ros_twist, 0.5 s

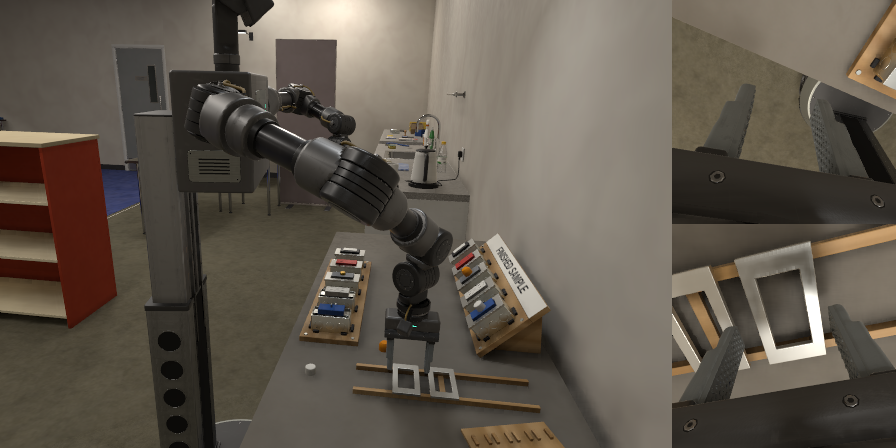R 479 -369 52, 0 0 -100, -99 16 0, 68. L 357 466 206, 0 0 -100, 2 -100 0, 45. Base. Camera 277 -1206 619, 4 96 -29, 100 -4 2

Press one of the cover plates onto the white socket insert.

right_twist: {linear: {x: -0.002, y: -0.001, z: -0.022}, angular: {x: 0.00, y: 0.00, z: 0.00}}
right_gripper: {position: 0.068}
left_twist: {linear: {x: 0.000, y: 0.000, z: 0.000}, angular: {x: 0.00, y: 0.00, z: 0.00}}
left_gripper: {position: 0.045}
cmd_vel: {linear: {x: 0.000, y: 0.000}, angular: {z: 0.000}}
